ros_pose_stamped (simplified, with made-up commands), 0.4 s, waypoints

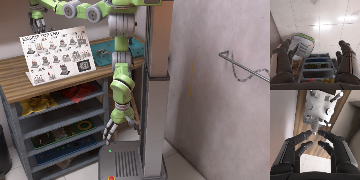R 599 -517 1017, 0 0 -100, -71 71 0, 15, tips 18 -16 147, 18 15 146, -18 16 147, -18 -16 147. L 96 468 924, 0 0 -100, 93 37 0, 126, tips 18 74 147, 18 -74 147, -18 -74 147, -18 74 147. Base. Camera 159 1439 1782, -10 -84 -54, -99 10 2
right_pose: {position: {x: 0.5991, y: -0.5166, z: 1.0167}, orientation: {x: 0.384, y: -0.923, z: 0.001, w: 0.001}}
right_gripper: {position: 0.0150}
right_thumb: {thumb_x: 0.0179, thumb_y: -0.0157, thumb_z: 0.1468}
right_index: {index_x: 0.0184, index_y: 0.0152, index_z: 0.1463}
right_middle: {middle_x: -0.0184, middle_y: 0.0156, middle_z: 0.1468}
right_ring: {ring_x: -0.0184, ring_y: -0.0155, ring_z: 0.1469}
left_pose: {position: {x: 0.0960, y: 0.4680, z: 0.9244}, orientation: {x: 0.560, y: 0.828, z: 0.000, w: 0.001}}
left_gripper: {position: 0.1261}
left_thumb: {thumb_x: 0.0184, thumb_y: 0.0740, thumb_z: 0.1466}
left_index: {index_x: 0.0184, index_y: -0.0741, index_z: 0.1465}
left_middle: {middle_x: -0.0184, middle_y: -0.0741, middle_z: 0.1465}
left_ring: {ring_x: -0.0184, ring_y: 0.0741, ring_z: 0.1465}
base: {forward: 0.0000, left: 0.0000, turn_left: 0.000}

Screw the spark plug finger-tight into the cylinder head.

right_pose: {position: {x: 0.5854, y: -0.5114, z: 1.0169}, orientation: {x: 0.731, y: -0.682, z: 0.002, w: 0.000}}
right_gripper: {position: 0.0154}
right_thumb: {thumb_x: 0.0179, thumb_y: -0.0161, thumb_z: 0.1468}
right_index: {index_x: 0.0184, index_y: 0.0151, index_z: 0.1464}
right_middle: {middle_x: -0.0184, middle_y: 0.0150, middle_z: 0.1471}
right_ring: {ring_x: -0.0184, ring_y: -0.0154, ring_z: 0.1470}
left_pose: {position: {x: 0.0961, y: 0.4682, z: 0.9243}, orientation: {x: 0.560, y: 0.828, z: 0.000, w: 0.001}}
